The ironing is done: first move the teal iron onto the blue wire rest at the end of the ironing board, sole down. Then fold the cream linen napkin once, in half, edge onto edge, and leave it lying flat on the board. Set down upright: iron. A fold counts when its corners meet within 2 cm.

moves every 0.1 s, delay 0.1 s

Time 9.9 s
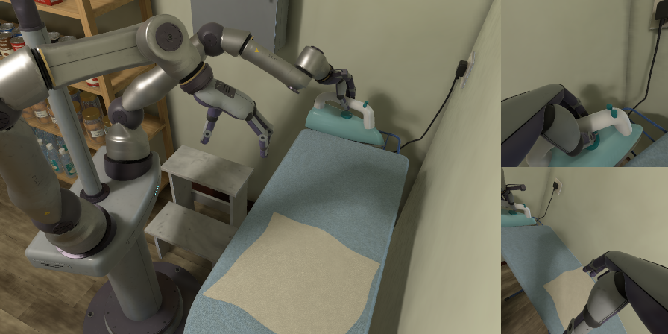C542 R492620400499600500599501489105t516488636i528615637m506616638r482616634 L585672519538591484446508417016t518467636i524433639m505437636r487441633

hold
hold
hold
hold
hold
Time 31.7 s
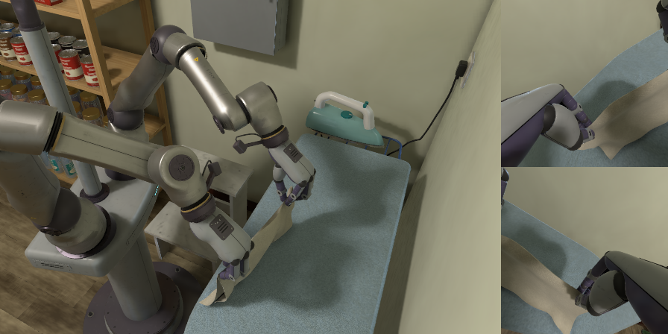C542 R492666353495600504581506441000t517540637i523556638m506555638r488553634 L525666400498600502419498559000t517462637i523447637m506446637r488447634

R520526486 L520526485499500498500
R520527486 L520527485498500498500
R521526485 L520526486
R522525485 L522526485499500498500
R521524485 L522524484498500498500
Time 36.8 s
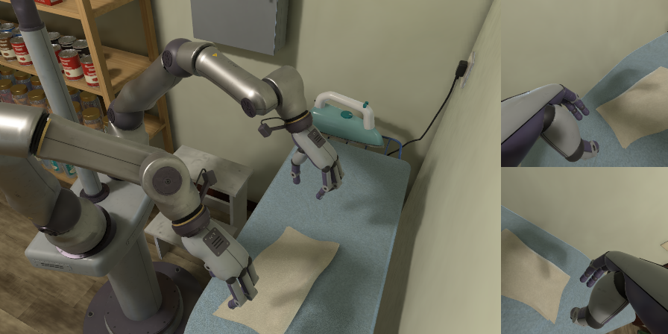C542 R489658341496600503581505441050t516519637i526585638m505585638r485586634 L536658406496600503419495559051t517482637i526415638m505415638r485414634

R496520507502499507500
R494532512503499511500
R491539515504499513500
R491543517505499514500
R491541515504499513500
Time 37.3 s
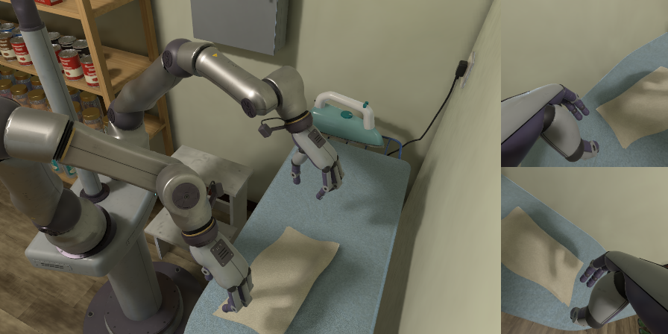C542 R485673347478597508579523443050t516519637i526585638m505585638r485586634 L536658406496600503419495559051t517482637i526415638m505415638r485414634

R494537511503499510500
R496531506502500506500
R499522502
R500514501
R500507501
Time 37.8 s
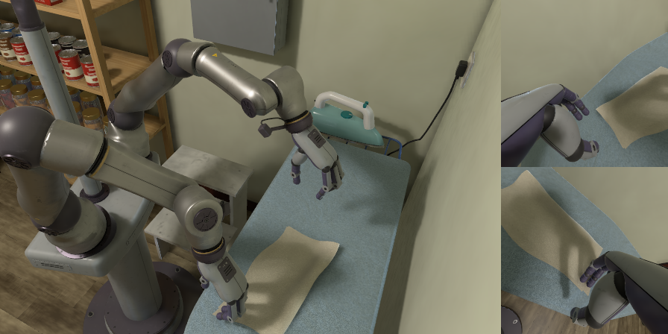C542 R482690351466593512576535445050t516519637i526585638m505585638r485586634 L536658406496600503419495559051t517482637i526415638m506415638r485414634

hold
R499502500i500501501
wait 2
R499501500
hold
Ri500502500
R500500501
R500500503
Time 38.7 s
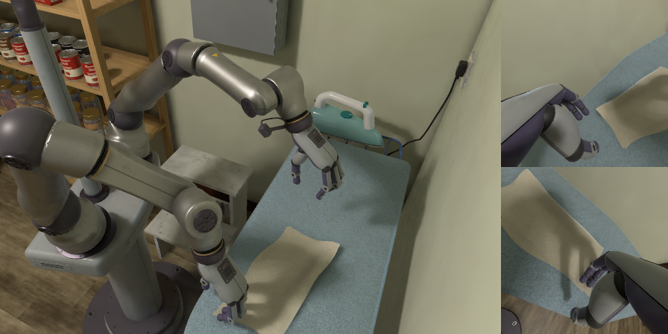C542 R482690351466593512576534445049t516519637i525584638m506585638r485586634 L536658406496600503419495559051t517482637i526415638m506415638r485414634

R500501506i500502500
R501501507
R501500507
hold
hold
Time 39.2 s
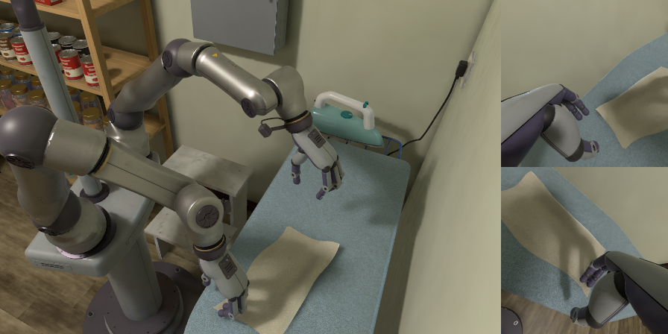C542 R483690354466593512576534445050t516519637i526585638m506585638r485586634 L536658406496600503419495559051t517482637i526415638m506415638r485414634

hold
R500490500
R500479499500500499500
R503466494498500495500i500499500
R505459488497500492500
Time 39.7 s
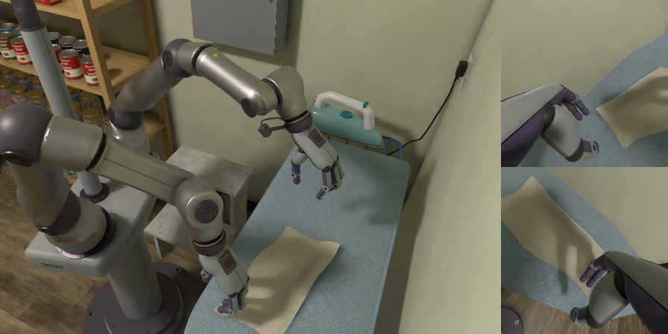C542 R483686354467594512576534445050t516519637i526586638m505585638r485586634 L536658406496600503419495559051t517482637i526415638m506415638r485414634

R507457483497501489500
R508460481496501487500
R508466481496501487500
R506473484497500489500
R505480488498500492500
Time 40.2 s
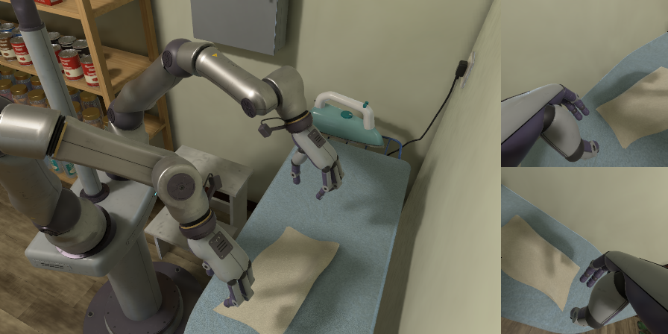C542 R487665345487599506580514442050t516518637i526585638m505585638r485586634 L536658406495600503419495559051t517482637i526415638m505415638r485414634

R504486493498501494500
R502493497
hold
hold
hold
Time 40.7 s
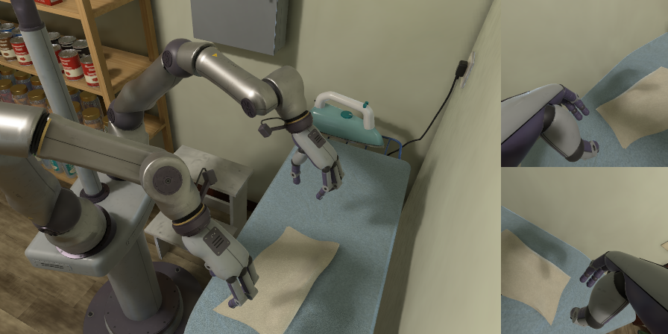C542 R489658341496600503581505441050t516518637i526585638m506585638r485586634 L536658406496600503419495559051t517482637i526415638m506415638r485414634

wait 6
R500500499
hold
R500500500
hold
hold
hold
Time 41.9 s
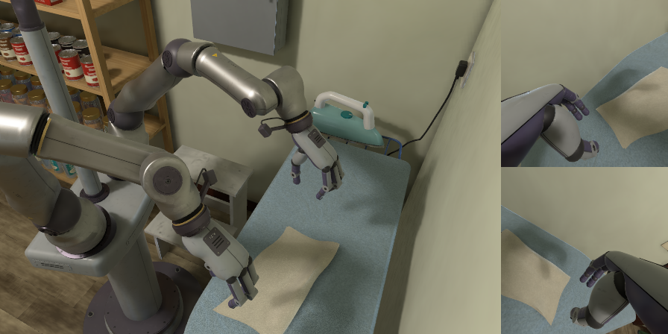C542 R489658341496600503581505441050t516518637i526585638m505585638r485586634 L536658406496600503419495559051t517482637i526415638m506415638r485414634

done
